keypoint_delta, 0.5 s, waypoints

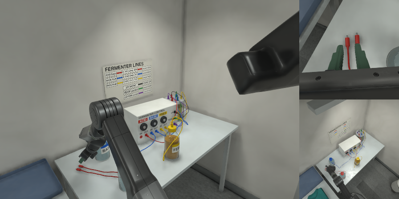R -419 687 894, -59 77 23, 31 -4 95, 22. Base. Camera 1537, -1 33 94, 100 3 0

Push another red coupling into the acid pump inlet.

R498521514487484525499488520 B500500500
